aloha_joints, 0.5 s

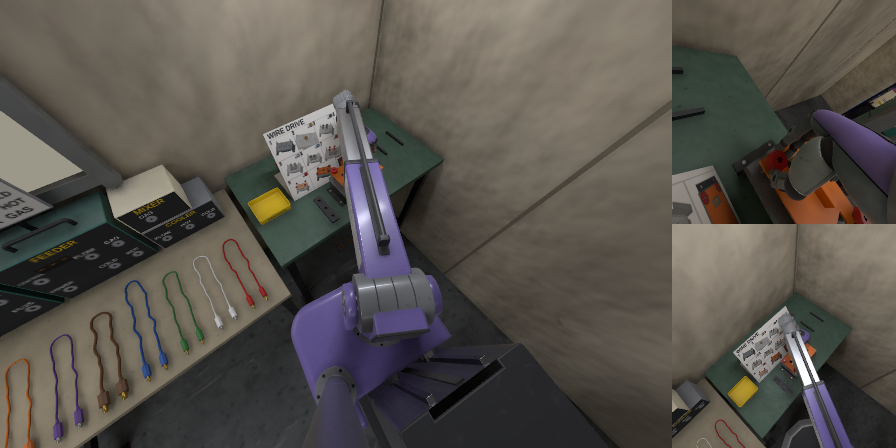R joints 22 87 247 -31 -108 120, 643 -340 129, 0 0 -100, -83 -56 0, 21, tips 14 26 122, 24 63 123, 6 61 122, -8 29 64, -17 31 57. Torso joints 713. Base. Camera 16 140 826, 45 -23 -86, -46 -89 0
[0.376, 1.525, 0.247, -0.546, -1.882, 2.100, 0.22, 0.014, 0.026, 0.122, 0.024, 0.063, 0.123, 0.006, 0.061, 0.122, -0.008, 0.029, 0.064, -0.017, 0.031, 0.057, 0.713, 0.000, 0.000, 0.000]

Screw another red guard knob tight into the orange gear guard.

[0.413, 1.524, 0.235, -0.591, -1.778, 1.935, 0.20, 0.015, 0.025, 0.121, 0.024, 0.068, 0.123, 0.006, 0.065, 0.122, -0.007, 0.029, 0.065, -0.017, 0.031, 0.057, 0.713, 0.000, 0.000, 0.000]
